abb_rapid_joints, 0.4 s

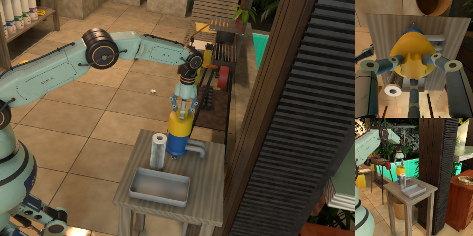R joints -17 50 49 -3 73 63, 622 193 204, 0 0 -100, 71 -71 0, 42, tips 0 -30 146, 25 13 147, -24 15 147. Torso joints 254. Camera 343 -849 953, 20 79 -59, 98 -15 12
MoveAbsJ [-17.1,49.8,48.8,-2.9,72.6,62.8], vmax, fine, tool0;
g_MoveTo 42.0;
Set_thumb [0.0,-30.3,145.8];
Set_index [25.2,13.2,146.8];
Set_middle [-24.1,14.7,146.5];
Set_torso [253.8];

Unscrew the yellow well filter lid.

MoveAbsJ [-16.9,49.7,48.7,-2.6,73.1,13.2], vmax, fine, tool0;
g_MoveTo 27.2;
Set_thumb [0.0,-3.0,132.8];
Set_index [-12.5,-6.2,122.8];
Set_middle [13.5,-3.8,122.5];
